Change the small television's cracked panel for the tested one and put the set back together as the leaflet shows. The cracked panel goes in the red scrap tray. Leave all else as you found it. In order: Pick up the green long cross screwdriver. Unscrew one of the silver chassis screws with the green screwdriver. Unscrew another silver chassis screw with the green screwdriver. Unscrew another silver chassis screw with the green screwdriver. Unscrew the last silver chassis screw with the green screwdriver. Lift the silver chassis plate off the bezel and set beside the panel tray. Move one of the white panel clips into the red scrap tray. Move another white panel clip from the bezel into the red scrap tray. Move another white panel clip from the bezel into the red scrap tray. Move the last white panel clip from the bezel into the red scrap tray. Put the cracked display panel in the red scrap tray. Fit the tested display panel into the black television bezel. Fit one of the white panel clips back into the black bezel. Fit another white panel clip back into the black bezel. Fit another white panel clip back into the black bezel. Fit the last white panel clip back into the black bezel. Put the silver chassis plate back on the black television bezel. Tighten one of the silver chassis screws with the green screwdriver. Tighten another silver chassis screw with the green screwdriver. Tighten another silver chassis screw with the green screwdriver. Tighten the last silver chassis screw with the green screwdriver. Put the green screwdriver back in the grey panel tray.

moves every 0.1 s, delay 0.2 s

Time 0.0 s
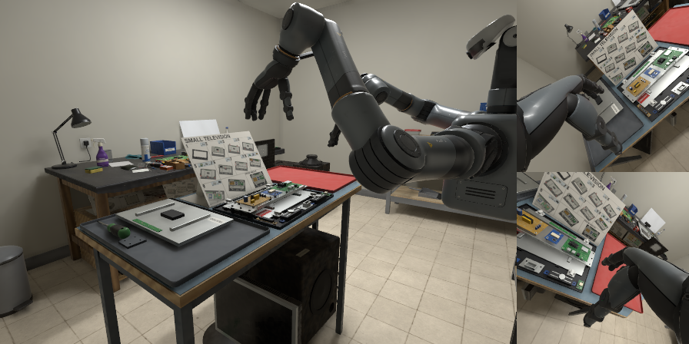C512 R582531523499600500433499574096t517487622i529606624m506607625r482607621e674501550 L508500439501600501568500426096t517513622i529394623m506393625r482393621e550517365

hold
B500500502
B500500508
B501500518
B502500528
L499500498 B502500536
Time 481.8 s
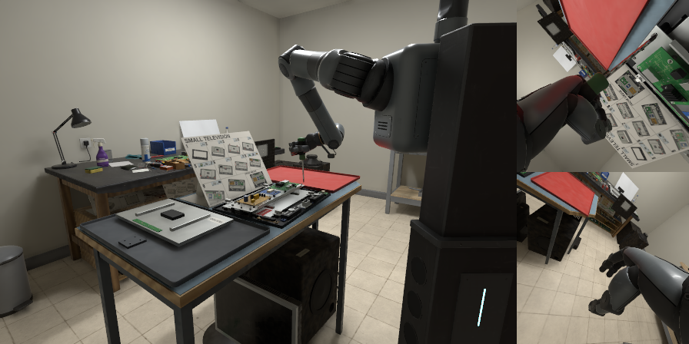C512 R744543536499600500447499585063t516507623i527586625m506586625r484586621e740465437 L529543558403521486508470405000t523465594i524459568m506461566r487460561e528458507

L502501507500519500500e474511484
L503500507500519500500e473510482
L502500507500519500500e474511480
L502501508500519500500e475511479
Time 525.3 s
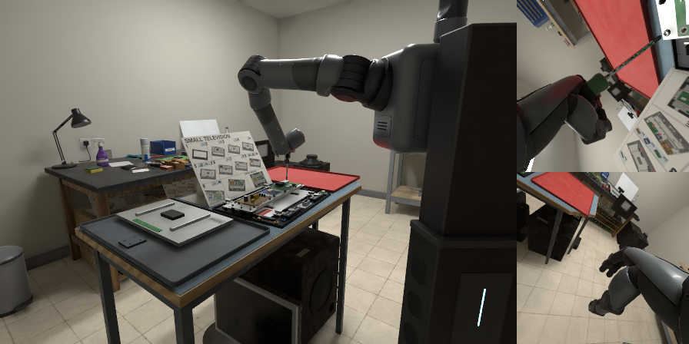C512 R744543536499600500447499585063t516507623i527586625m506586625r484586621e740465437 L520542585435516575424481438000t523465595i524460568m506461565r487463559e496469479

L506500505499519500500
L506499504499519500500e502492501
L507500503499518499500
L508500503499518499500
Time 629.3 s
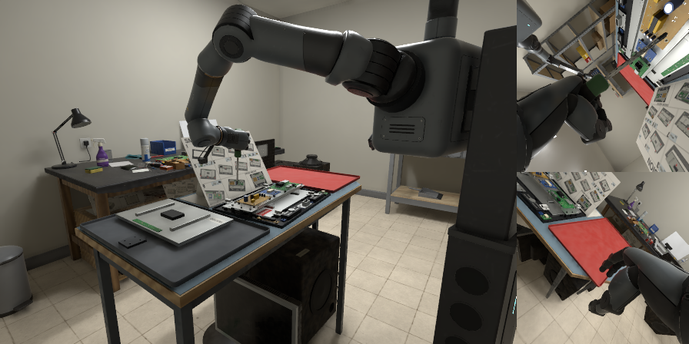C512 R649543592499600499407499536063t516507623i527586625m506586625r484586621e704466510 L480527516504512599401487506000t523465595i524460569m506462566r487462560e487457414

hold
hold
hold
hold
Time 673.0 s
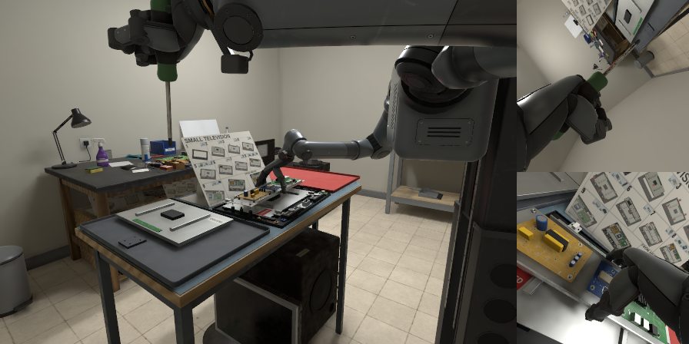C512 R512575524504600494418507557096t517495623i530612619m506612621r481614616e618533531 L449476350402513489510488401000t523464594i525456566m506461566r487462560e580479306

R501493500i500483505r499497501
Rt502531501i500483505m500491501r499497501
Ri500483505r499497501
Ri500483505r499497501
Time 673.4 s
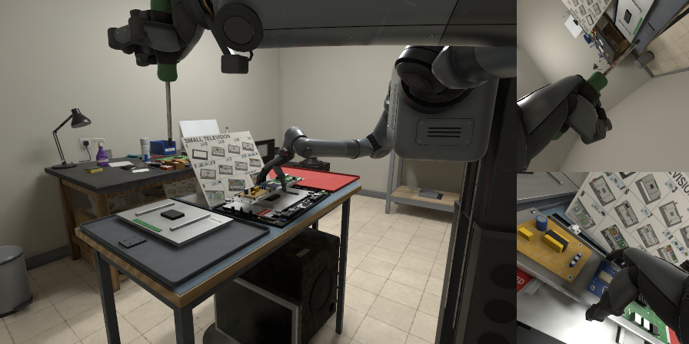C512 R512573524504600494418507557096t516495623i530612619m506612621r481614616e618533531 L449476350402513489510488401000t523464594i525456566m506461566r487462560e580479306

Ri500483505r499497501
Ri500483505r499497502
R500495497i500483505r499497502
R500492494500500501500i500483505r499496502
R500489489i500483505r499495502
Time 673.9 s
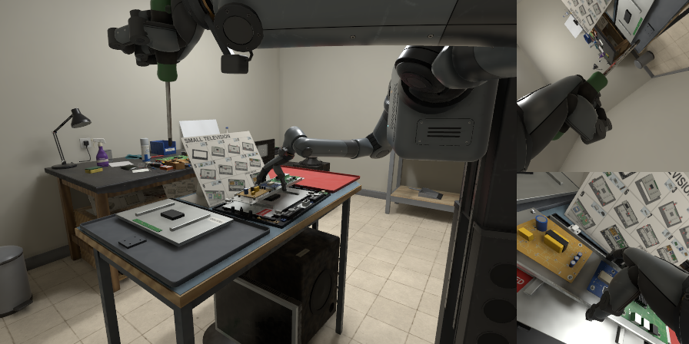C512 R512573524504600494418507557096t516495623i530612619m506612621r481614617e618533531 L449476350402513489510488401000t523465594i525456566m506461566r487462560e580479306

R500488485i500483505r499494502
R498488481499500501500i500484505r499495502
R496489477i500484505r499495502
R495491473t503531501i500484505r499495502
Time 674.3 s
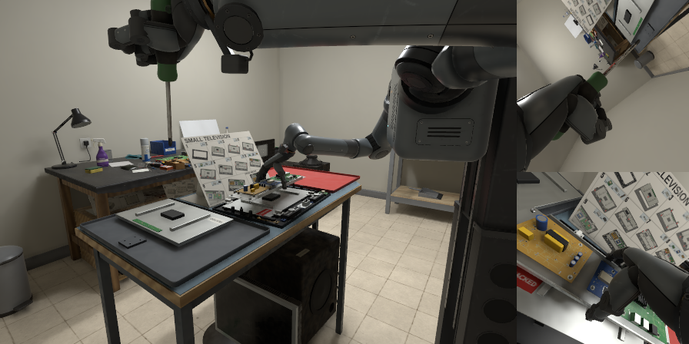C512 R511569518503600494418506557096t516495623i530612619m506612621r481613617e617533531 L449476350402513489510488401000t523465594i525456566m506461566r487462560e580479306

R493494468500501500500i500483505r499495502e481506493
R492496466i500483505r499495502
R492497465i500483505r499495502
R492498464t501532501i500483505r499495502
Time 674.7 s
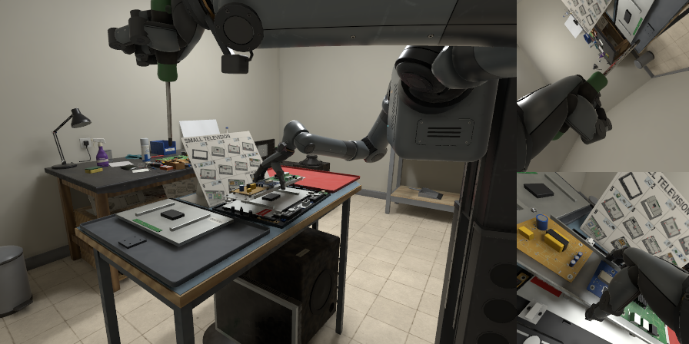C512 R509566506503600493419506558096t517495623i530613619m506612621r481613617e611536528 L449476350402513489510488401000t523465594i525456566m506461566r487462560e580479306

R491498463500501500500i500483505r499495502
R491497463i500483505r499495502
R492496463i500483505r499495502
R491496464i501483505r499494502e477503483
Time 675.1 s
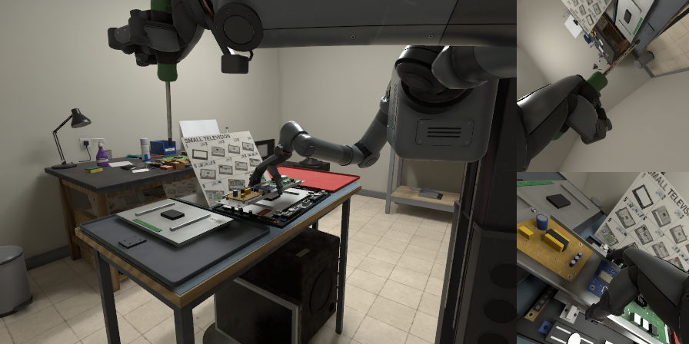C512 R505566490503600494420506559096t517495623i530613619m506612621r481613618e601540521 L449476350402513489510488401000t523465594i525456566m506461566r487462560e580479306

R488497464499501501500i501483505r499494502e475502482
R486499465i501483505r499494502e475501480
R485500465i501484505r499495502
R483499466i501484505r499495502
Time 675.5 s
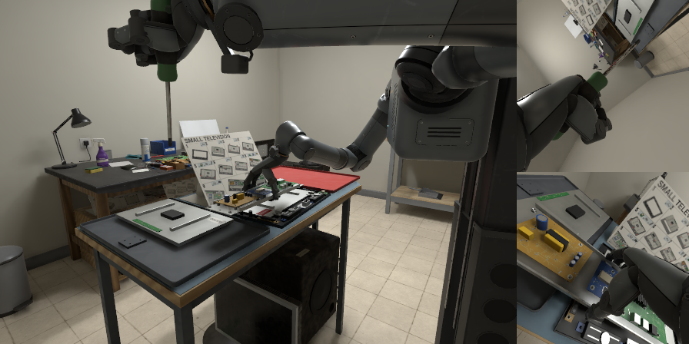C512 R500566474503600493420506560096t517495623i530613619m506612621r481613618e591542513 L449476350402513489510488401000t523465594i525456566m506461566r487462560e580479306

R482499467500501501500i501484505r499495502
R483500467i501483505r499494502e475494478
R484500467i501483505r499494502e472488485
R484500467i501484505r499495502e469483490
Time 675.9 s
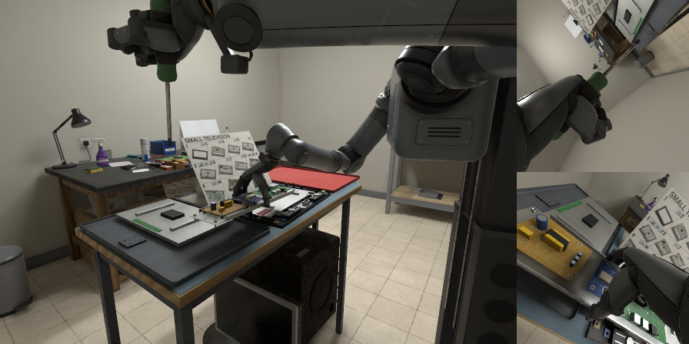C512 R492567459502600493421506561096t517495623i530613619m506612621r481613618e580542503 L449476350402513489510488401000t523465594i525456566m506461566r487462560e580478306

R484500467500501501500i501484505r498495502e470482487
R483500467i501484505r498495502e475486479
R483500467i501484505r498494502e480489473
R484500468500501501500i501484505r498494502e483489471
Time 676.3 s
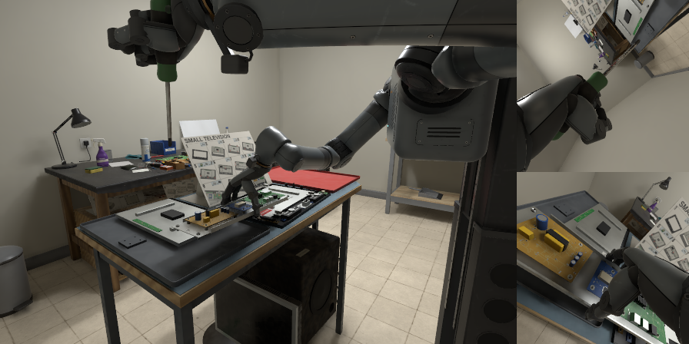C512 R485568445502600494421506562096t517495623i530613619m506612621r481613618e568535497 L449476350402513489510488401000t523465594i525456566m506461566r487462560e580479306

R484500470i501484505r498495502e483486473
R485503473i501484505m500492501r498495502e483483479
R487505478i501484505r498495502e483482484
R488507482t502533501i501484505r498495502e486483487
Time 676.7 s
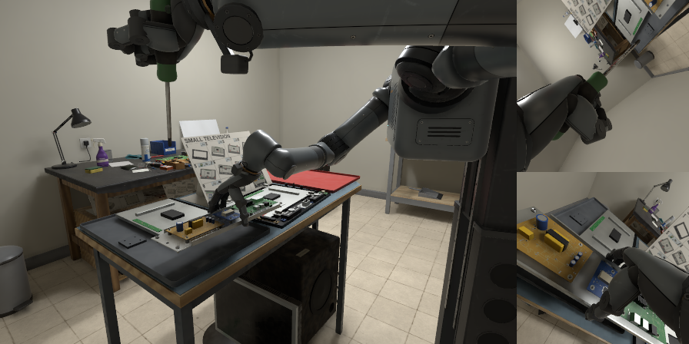C512 R477569431502600494422505562096t517495623i530613619m506612621r481613618e559530485 L449476350402513489510488401000t523465594i525456566m506461566r487462560e580478306

R490509485i501484505r498494502e488485487
R492510489i501484505r498494502e491487490
R494509492i501483505r498494502e492488492
R495508495i501483505r498495502e494490494
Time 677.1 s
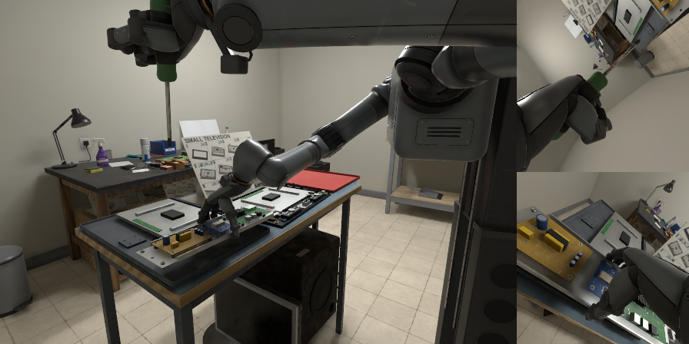C512 R472574423502600494422505562096t517495623i530613619m506613621r481613618e553522478 L449476350402513489510488401000t523465594i525456566m506461566r487462560e580478306

R497507497i501483505r498495502e496494496
R499505499i501484505r498495502e497496498
R500502499i501483505r498495502e497496500
R500500500i501483505r498495502e497497501
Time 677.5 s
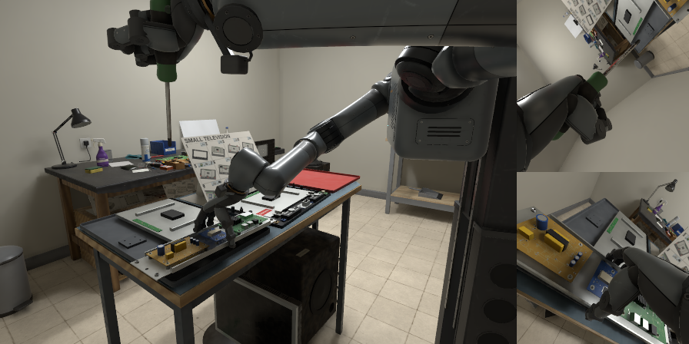C512 R470578421502600494422505562096t517495623i530613619m506613621r481614618e551518474 L449476350402513489510488401000t523465594i525456566m506461566r487462560e580478306

R501499501i501483505r498494502e498498501
Ri501484505r498494502e499499500
Ri501484505r498495502
Ri501484505r498495501
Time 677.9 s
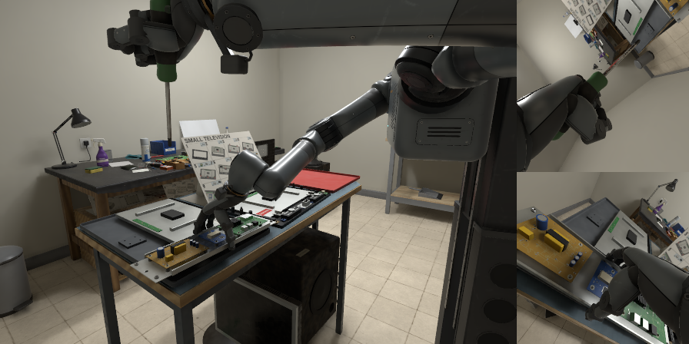C512 R470579420501600494422505562096t517495623i530613619m506613621r481613618e550517474 L449476350402513489510488401000t523465594i525456566m506461566r487462560e580478306

Ri501483505r498495501
Ri501483505r498495501
R501497500i501484505r498497501
Ri501484505r498497501
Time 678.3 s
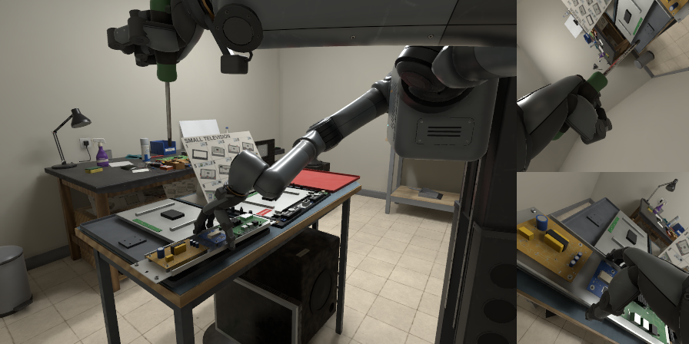C512 R470579420501600494422505562096t517495623i530613619m506613621r481613617e550517474 L449476350402513489510488401000t523465594i525456566m506461566r487462560e580478306

Ri501484505r498497501
Ri501483505r498497501
Ri501483505r498497501
Ri501483505r498497501
R501499501i502483505r498497501e498498501
R501500501i502484505r498497501e497496502
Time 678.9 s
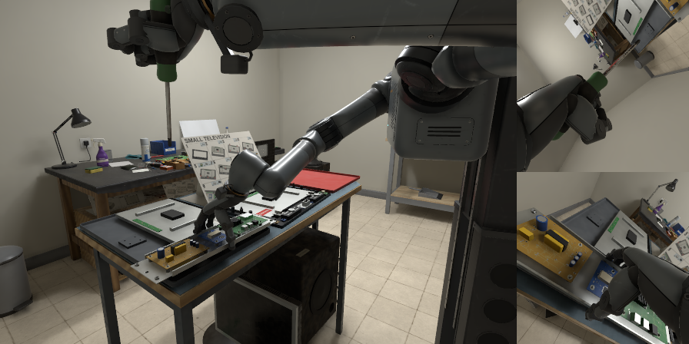C512 R470579420501600493422505562096t517495623i530613619m506613621r481614617e550517475 L449476350402513489510488401000t523465594i525456566m506461566r487462560e580478306

R501501500i502484505r498497501e496495500
R501503499i502483505r498497501e497495499
R500504499i502483505r498497501e497496498
R500503500i502483505r498497501e497496499
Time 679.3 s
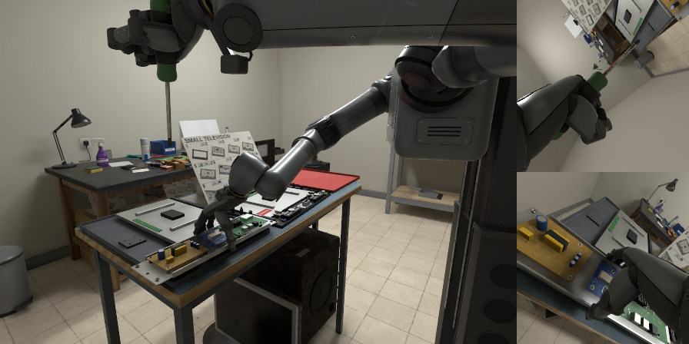C512 R470580420501600494422505562096t517495623i530613619m506613621r481614617e549516475 L449476350402513489510488401000t523465594i525456566m506461566r487462560e580478306

R500501500i502484505r497497501e497496500
R501500500i502484505r497497501e497495500
R501499500i502484505r497497501e496495501
R501499500i502483505r497497501e496495501
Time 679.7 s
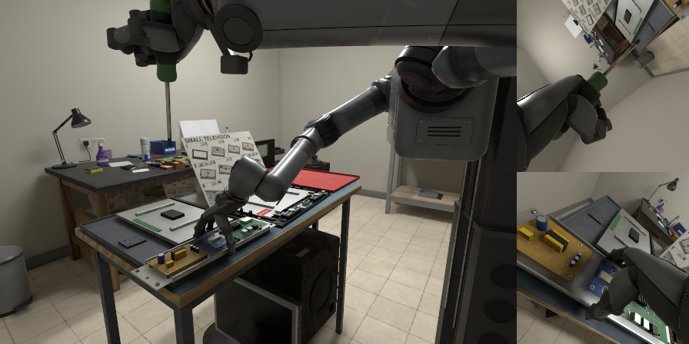C512 R470583420501600494422505562096t517495623i530613619m506613621r481614617e548514474 L449476350402513489510488401000t523465594i525456566m506461566r487462560e580478306

R501499501i502484505r497497501e497495501
R501499501i502484505r497497501e497494501
Ri502484505r497497501e497495501
R502499500i502483505r497497501
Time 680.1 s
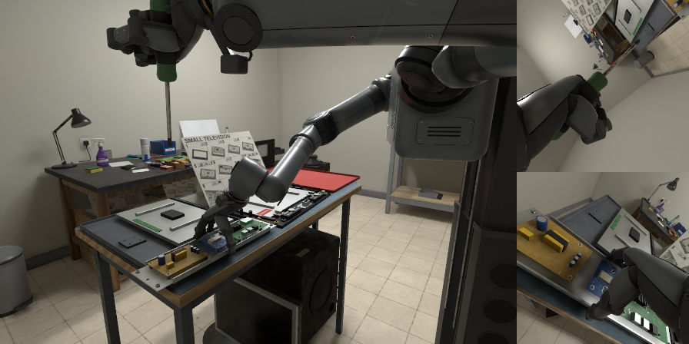C512 R470583420501600494422505562096t517495623i530613619m506613621r481614617e547512475 L449476350402513489510488401000t523465594i525456566m506461566r487462560e580478306

Ri502484505r497497501e498497500
Ri502484505r497497501
Ri502484505r497497501
Ri502484505r497497501
